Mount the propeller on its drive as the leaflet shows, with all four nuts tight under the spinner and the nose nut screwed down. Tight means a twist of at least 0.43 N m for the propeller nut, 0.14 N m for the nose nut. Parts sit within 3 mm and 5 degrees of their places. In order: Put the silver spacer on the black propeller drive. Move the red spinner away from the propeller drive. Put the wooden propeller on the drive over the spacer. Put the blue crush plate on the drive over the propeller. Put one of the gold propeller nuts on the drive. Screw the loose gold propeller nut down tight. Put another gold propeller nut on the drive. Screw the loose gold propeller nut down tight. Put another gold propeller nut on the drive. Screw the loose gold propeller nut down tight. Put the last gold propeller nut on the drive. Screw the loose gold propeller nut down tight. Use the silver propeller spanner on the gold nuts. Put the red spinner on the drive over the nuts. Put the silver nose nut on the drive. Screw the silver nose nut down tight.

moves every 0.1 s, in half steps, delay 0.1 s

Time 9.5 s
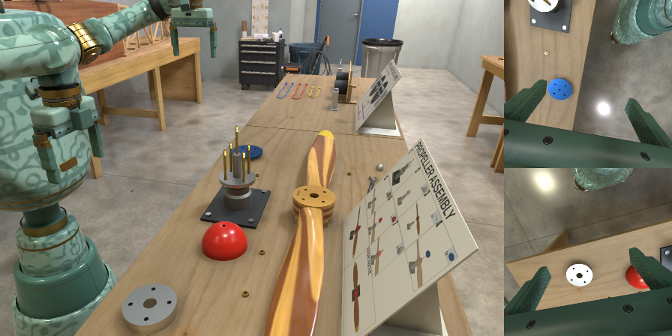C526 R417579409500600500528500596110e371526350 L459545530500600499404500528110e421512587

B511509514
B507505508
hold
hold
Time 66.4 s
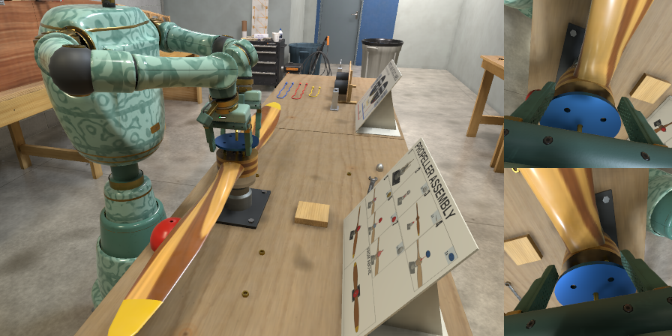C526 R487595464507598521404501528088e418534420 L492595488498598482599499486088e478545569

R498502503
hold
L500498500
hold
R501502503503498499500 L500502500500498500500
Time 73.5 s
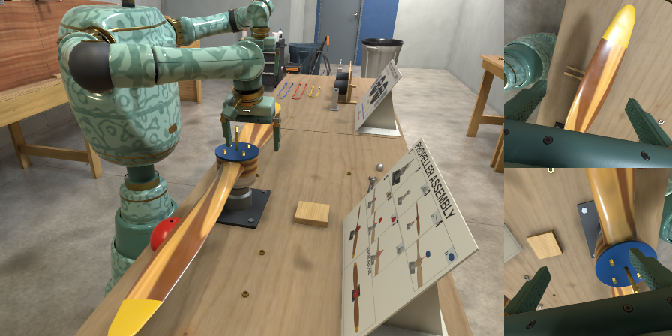C526 R501587454507597522403501526110e430531416 L508570585500600500599500488110e484528652

hold
hold
hold
R499510493497488498460
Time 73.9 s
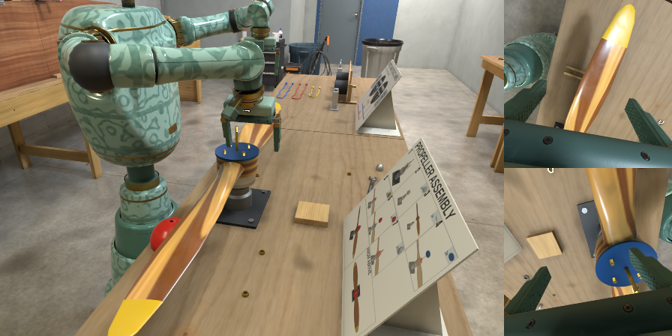C526 R501587454507597522403501526110e430531416 L508570585500600500599500488110e484528652

R504524481494472494460
R507546463491450492460
R509564448485428489463
R510584434482408487500
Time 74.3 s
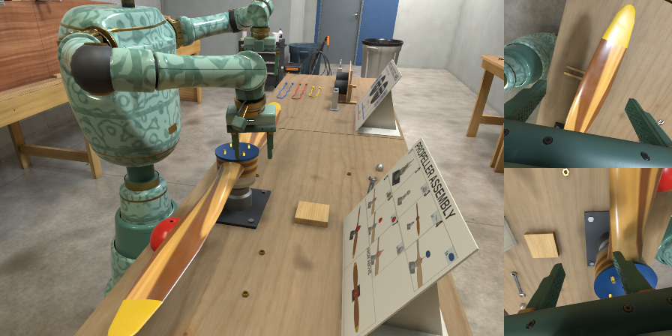C526 R502596447505598518401507492036e431533416 L508570585500600500599500488110e483528652

R512596426481394489500
R512602422480388491500
R511600424482390492500
R510590430484398496500
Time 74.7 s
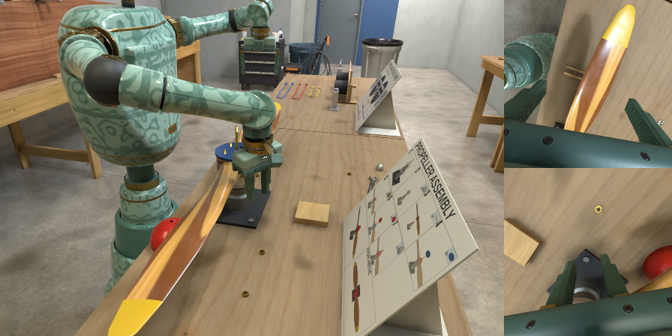C526 R504614434502600509428507431034e434538418 L508570585500600500599500488110e483528652

R511572440485414498500
R508548457489436499500
R504532472494458499500
R501514487497480498500
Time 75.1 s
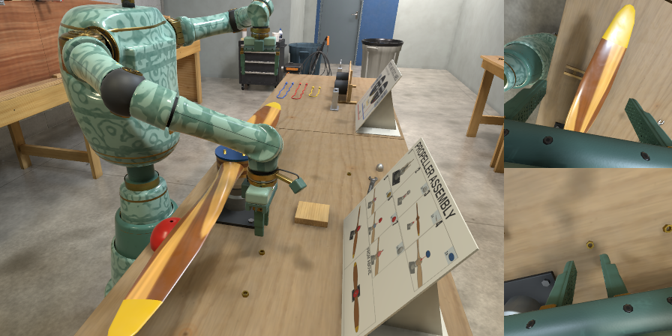C526 R506628423500600501476501403034e439545422 L508570585500600500599500488110e483528652

R500504496
hold
R502498501500500500500
hold
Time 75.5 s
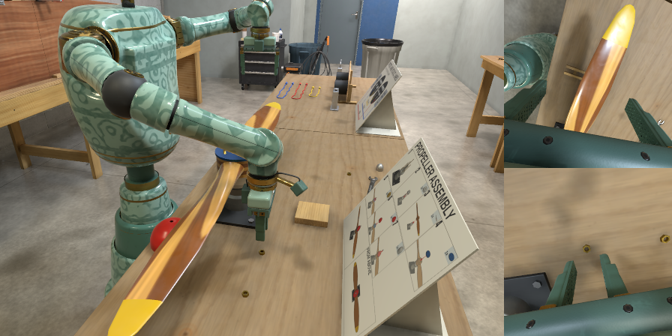C526 R506629422500600500481500402034e439546422 L508570585500600500599500488110e483528652

hold
R497510501500500500492
R497524501
R499542502
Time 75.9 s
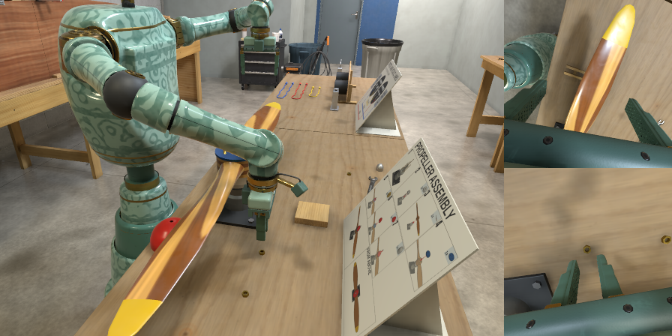C526 R506631422500600500482500402026e440546422 L508570585500600500599500488110e483528652

R501554503
R501554503
R500542500
R499526502
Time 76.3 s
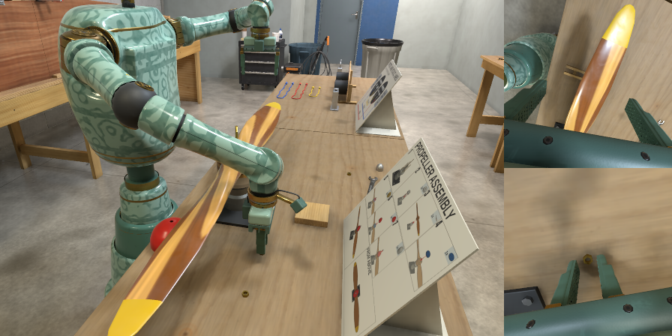C526 R507641422500600500481500402026e442552425 L508570585500600500599500488110e483528652

R499516502
hold
R499502502
hold
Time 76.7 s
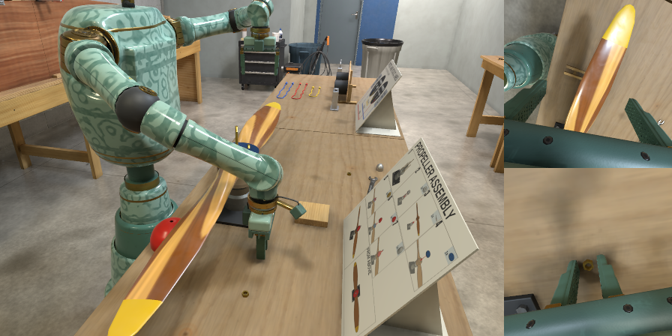C526 R507644422500600500481500402026e443555427 L508570585500600500599500488110e483528652

R500500500500500500481
hold
R499500502
hold
hold
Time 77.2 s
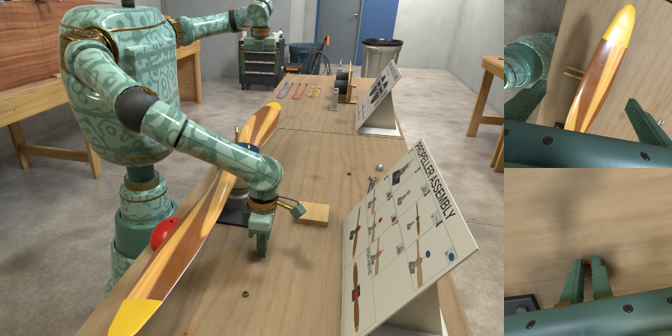C526 R507644422500600500481500402012e443555427 L508570585500600500599500488110e483528652

hold
R499488502
R500474500500496500500
R499450497500480500500
R499430497500462500500
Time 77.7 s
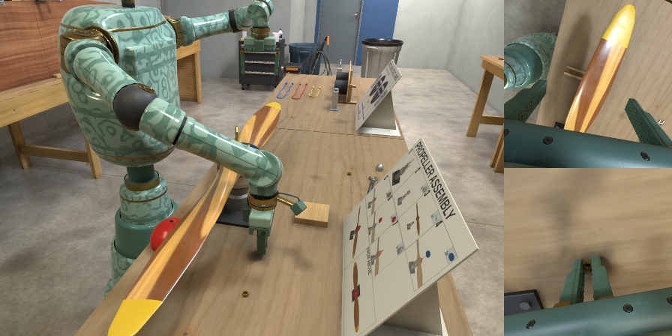C526 R507641422500600500484500401012e442553426 L508570585500600500599500488110e483528652

R498410499500440500500
R499398502500420500500
R499392502499404502500
R499392502501396503500
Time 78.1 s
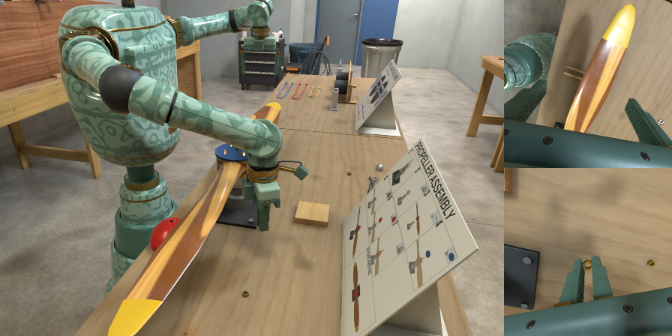C526 R507622422501600500531499405012e439543421 L508570585500600500599500488110e483528652

R495396504501390503500
R490406513502390501500e483440493
R480424532500390500500
R470440552499390502500
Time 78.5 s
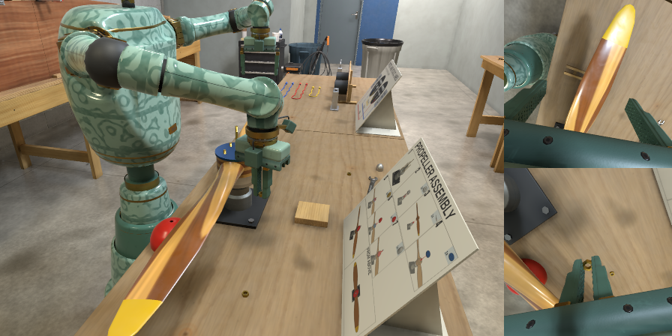C526 R505602424501600500589499453012e435530419 L508570585500600500599500488110e483528652

R462462575499390502500
R456478590501390503500
R452486597501390503500
R451486599502390501500
